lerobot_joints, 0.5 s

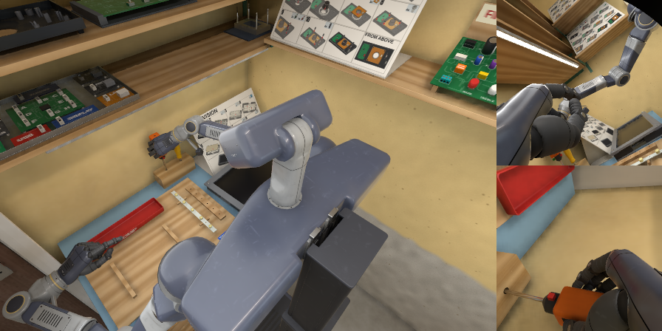R joints 19 68 -63 53 79 -45 -87, 734 -62 1019, 71 -3 -71, 1 100 -2, 36, tips 13 20 124, 21 71 125, 4 71 125, -12 70 122, -28 70 109. L joints 65 50 -52 53 131 -115 -90, 426 306 1044, 2 -84 -54, -1 54 -84, 0, tips 33 -78 95, 28 -109 122, 5 -40 64, -10 -37 59, -22 -38 55. Torso joints 636. Base. Camera -147 290 1828, 49 -50 -72, -72 -70 -1
{"right_j1.pos": 19.3, "right_j2.pos": 68.3, "right_j3.pos": -63.2, "right_j4.pos": 52.8, "right_j5.pos": 78.5, "right_j6.pos": -45.2, "right_j7.pos": -87.2, "right_grip.pos": 37, "right_thumb_x.pos": 12.6, "right_thumb_y.pos": 19.8, "right_thumb_z.pos": 124.2, "right_index_x.pos": 20.8, "right_index_y.pos": 70.5, "right_index_z.pos": 125.2, "right_middle_x.pos": 4.5, "right_middle_y.pos": 70.5, "right_middle_z.pos": 125.2, "right_ring_x.pos": -12.3, "right_ring_y.pos": 70.2, "right_ring_z.pos": 121.6, "right_little_x.pos": -27.6, "right_little_y.pos": 69.8, "right_little_z.pos": 109.0, "left_j1.pos": 65.2, "left_j2.pos": 49.7, "left_j3.pos": -51.8, "left_j4.pos": 52.5, "left_j5.pos": 130.9, "left_j6.pos": -115.4, "left_j7.pos": -89.6, "left_grip.pos": 0, "left_thumb_x.pos": 32.9, "left_thumb_y.pos": -78.4, "left_thumb_z.pos": 94.7, "left_index_x.pos": 28.3, "left_index_y.pos": -109.3, "left_index_z.pos": 121.6, "left_middle_x.pos": 5.3, "left_middle_y.pos": -40.1, "left_middle_z.pos": 64.0, "left_ring_x.pos": -9.6, "left_ring_y.pos": -37.4, "left_ring_z.pos": 58.6, "left_little_x.pos": -21.8, "left_little_y.pos": -37.7, "left_little_z.pos": 54.8, "t1.pos": 636.1, "forward.pos": 0.0, "left.pos": 0.0, "turn_left.pos": 0.0}

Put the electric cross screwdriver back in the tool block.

{"right_j1.pos": 18.0, "right_j2.pos": 63.6, "right_j3.pos": -62.3, "right_j4.pos": 49.1, "right_j5.pos": 78.9, "right_j6.pos": -41.5, "right_j7.pos": -93.2, "right_grip.pos": 23, "right_thumb_x.pos": 11.6, "right_thumb_y.pos": 29.8, "right_thumb_z.pos": 122.2, "right_index_x.pos": 20.8, "right_index_y.pos": 65.5, "right_index_z.pos": 124.2, "right_middle_x.pos": 4.4, "right_middle_y.pos": 67.5, "right_middle_z.pos": 124.2, "right_ring_x.pos": -12.4, "right_ring_y.pos": 69.2, "right_ring_z.pos": 121.5, "right_little_x.pos": -27.6, "right_little_y.pos": 68.8, "right_little_z.pos": 109.1, "left_j1.pos": 65.3, "left_j2.pos": 49.6, "left_j3.pos": -51.9, "left_j4.pos": 52.6, "left_j5.pos": 130.9, "left_j6.pos": -115.4, "left_j7.pos": -89.6, "left_grip.pos": 0, "left_thumb_x.pos": 33.0, "left_thumb_y.pos": -77.7, "left_thumb_z.pos": 95.2, "left_index_x.pos": 28.3, "left_index_y.pos": -109.3, "left_index_z.pos": 121.6, "left_middle_x.pos": 5.5, "left_middle_y.pos": -40.2, "left_middle_z.pos": 64.6, "left_ring_x.pos": -9.5, "left_ring_y.pos": -37.4, "left_ring_z.pos": 59.3, "left_little_x.pos": -22.3, "left_little_y.pos": -37.4, "left_little_z.pos": 55.3, "t1.pos": 636.2, "forward.pos": -0.1, "left.pos": 0.0, "turn_left.pos": 0.0}
